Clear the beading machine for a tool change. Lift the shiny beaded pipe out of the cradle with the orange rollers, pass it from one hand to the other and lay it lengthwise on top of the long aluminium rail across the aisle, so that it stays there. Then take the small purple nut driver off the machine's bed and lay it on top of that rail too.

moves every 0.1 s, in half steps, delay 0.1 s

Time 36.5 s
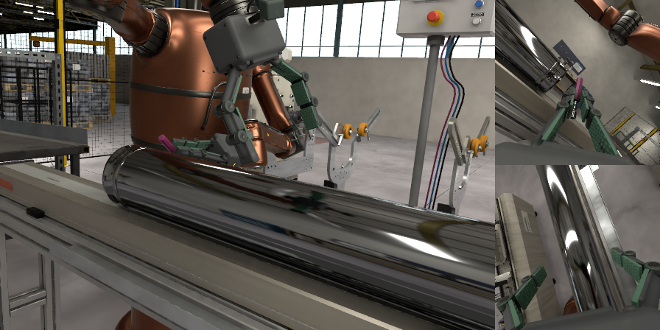C512 R515524394543590495436526428138e427464461 L456543498424487436451446569015e543552622

L373458448517550475500e510390323
L372472453517544468500e498376329
L382494459512528455500e499364346
L401516465505516446500e500354365
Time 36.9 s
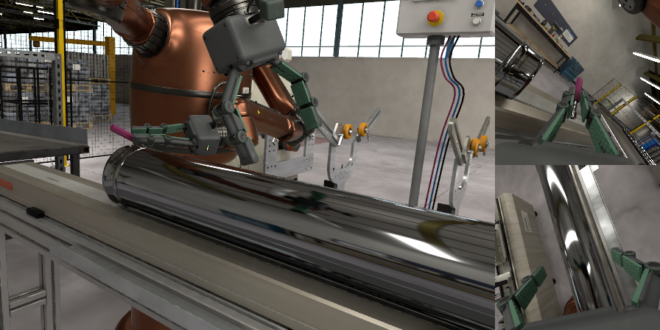C512 R515524394543590495436527428138e427464461 L434537490409507459462447576015e542532593

L428534467494502442500
L450542470489498443500
L465548473482494445500
L477550475478494446500
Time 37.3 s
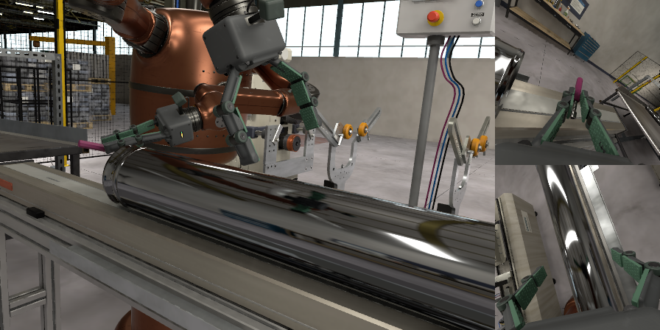C512 R515524394543590495436527428138e427464461 L423544484416536460448466579015e541510576

L481548476475492449500
L488542477478492455500
L493526483484494470500
hold
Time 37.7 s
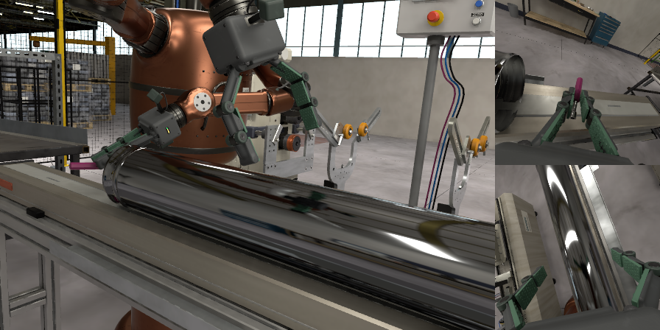C512 R515524394543590495436527428138e427465461 L420551481428550452440490580015e534512574

hold
hold
hold
hold
hold
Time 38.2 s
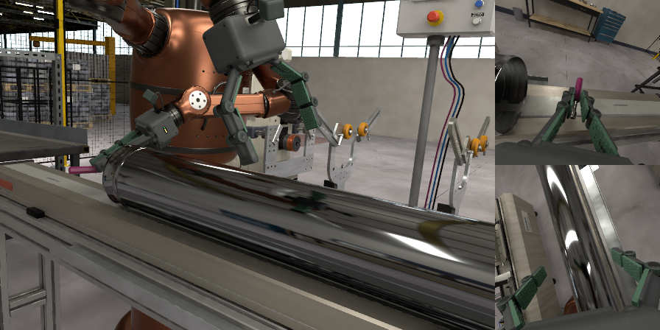C512 R515524394543590495436527428138e427464461 L420552480430552450439494579015e532514574

L500500503
hold
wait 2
L498520499498500493500
L495540496496498489500
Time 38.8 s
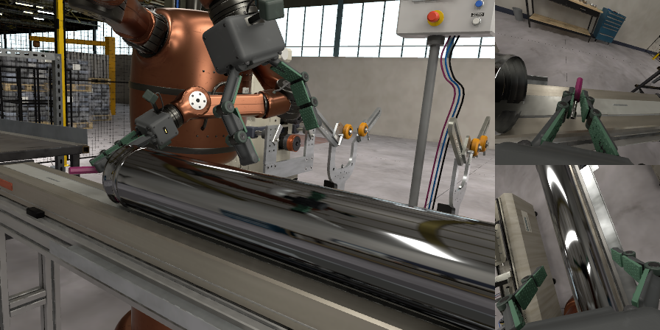C512 R515524394543590495436527428138e427464461 L420553480431552450439495579015e532514574

L495552496495498488500
L497548497
L500532500
hold
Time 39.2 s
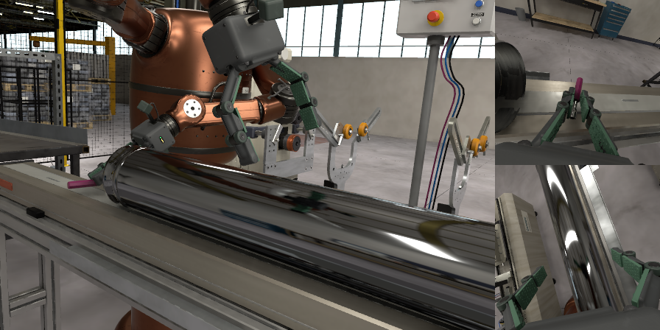C512 R515524394543590495436527428138e427464461 L419561480434555448438500579015e528518575

hold
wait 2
L502502501
L502508501
L502512501
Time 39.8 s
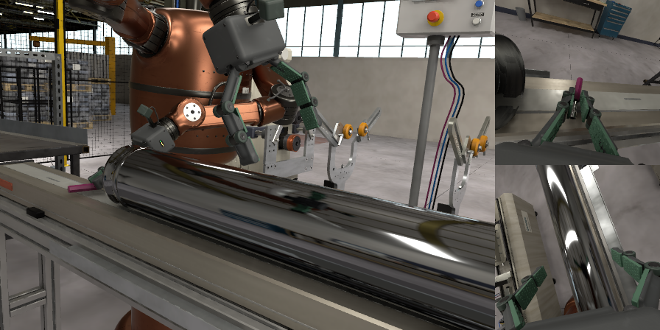C512 R515524394543590495436527428138e427464461 L420562480434555448438500579015e528519575

L499514502
L499514502
L500514503
L502516501
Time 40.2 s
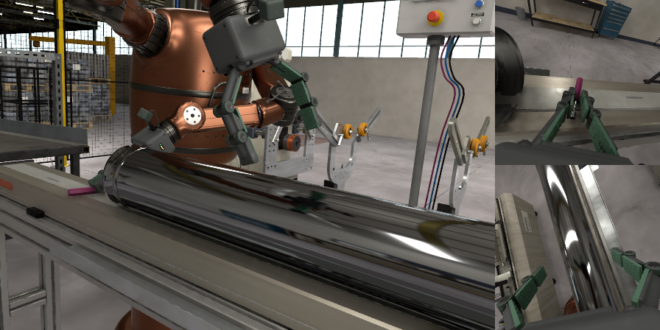C512 R515524394543590495436527428138e427464461 L419564480434554448439500579015e528520575

L502498501
hold
hold
hold
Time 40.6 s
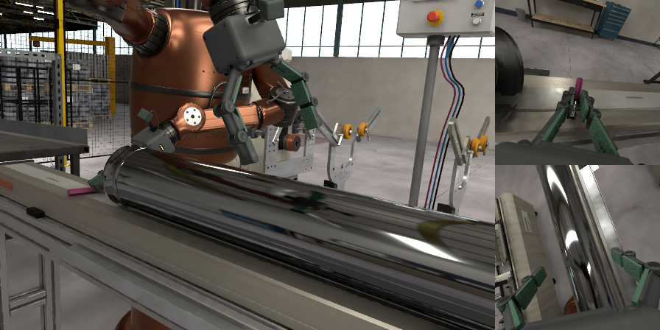C512 R515524394543590495436527428138e427465461 L419564480434554448438500579015e528520575

hold
hold
L500500500500500500529
hold
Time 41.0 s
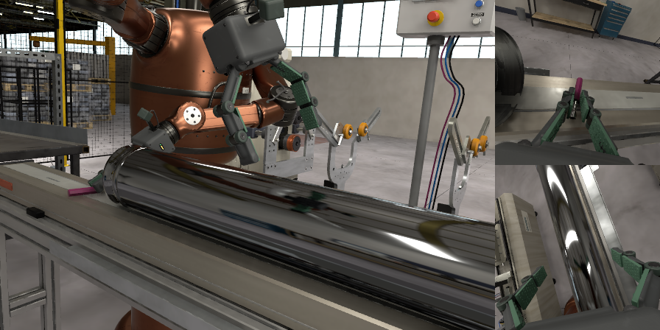C512 R515524394543590495436527428138e427464461 L420564480434554448438500579015e528520575

L502500501
hold
hold
hold
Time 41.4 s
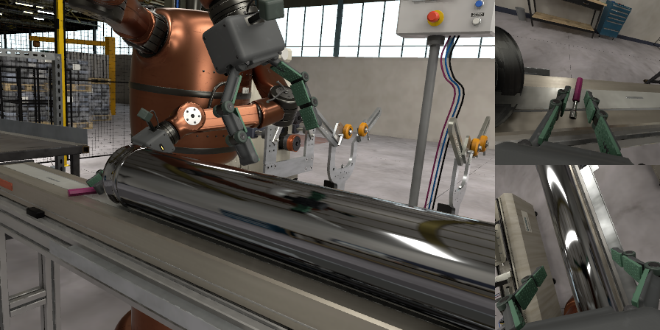C512 R515524394543590495436527428138e427464461 L420564480434554448438500579043e528520575

L503492503
L509478508
L515454513
L520428517
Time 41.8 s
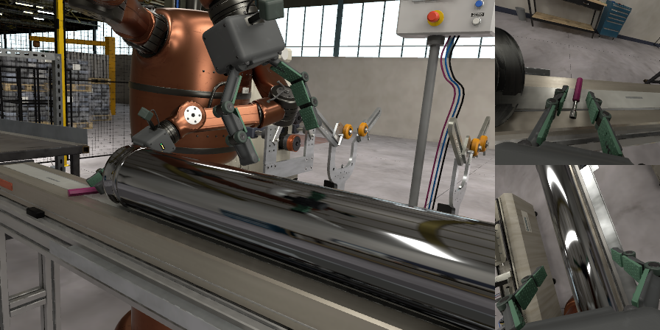C512 R515524394543590495436527428138e427464461 L421562480434554448438500579044e530519576

L515410516
L511402509
L503410505
L502428501
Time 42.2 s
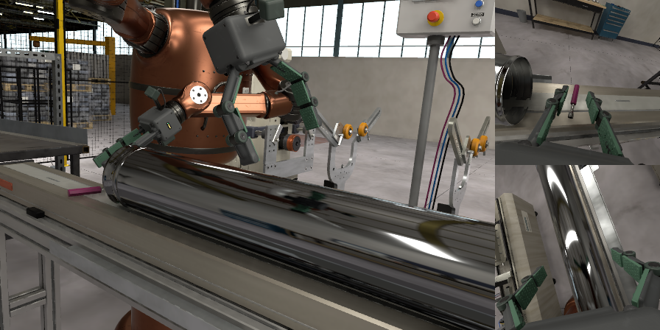C512 R515524394543590495436527428138e427464461 L423547482434554448438500579044e536512574

L499454502
L499476502
hold
hold
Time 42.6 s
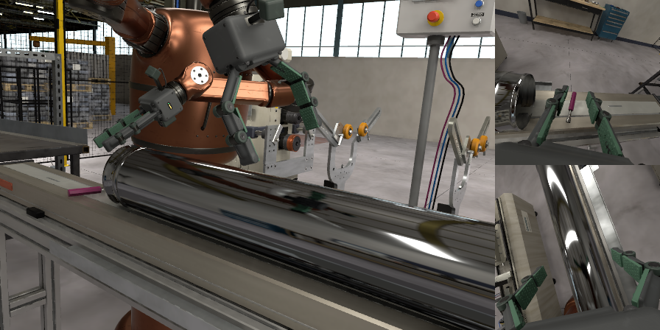C512 R515524394543590495436527428138e427464461 L423540482434555448438500579044e536508573

hold
hold
hold
hold
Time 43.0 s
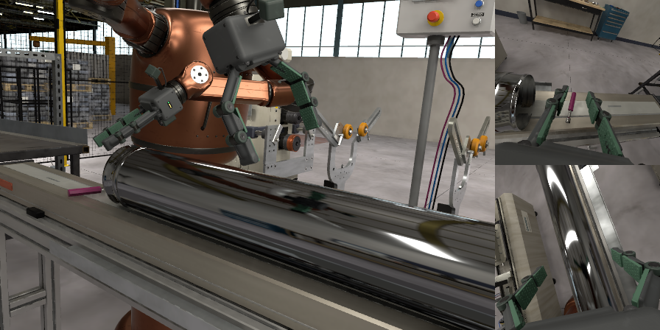C512 R515524394543590495436527428138e427464461 L423539482434554448438500579044e537508573

hold
hold
hold
hold
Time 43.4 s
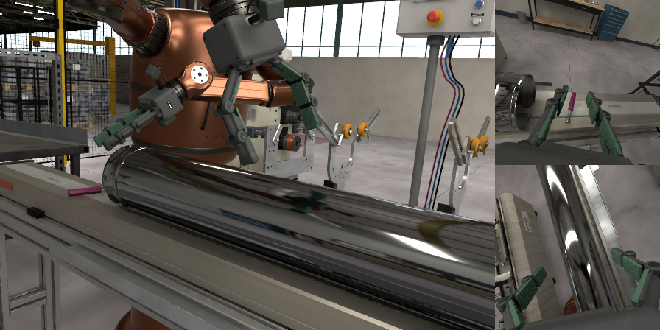C512 R515524394543590495436527428138e427464461 L423540482434554448438500579044e537508573

done
